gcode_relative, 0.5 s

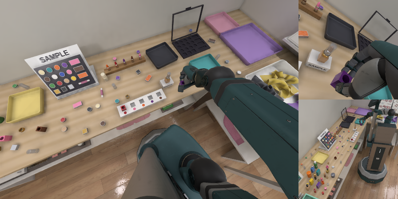R 274 322 146, -1 1 -100, 60 80 0, 20, tips 16 29 124, 21 63 125, 4 63 125. Base. Head 52 69. Camera -25 217 606, 23 28 -93, 78 -62 0

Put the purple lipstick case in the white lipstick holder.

G91 G1 X0.0 Y0.0 Z0.0 A0.0 B0.0 C0.0 S4.7
M100 (base) 0.0 0.0 15.9
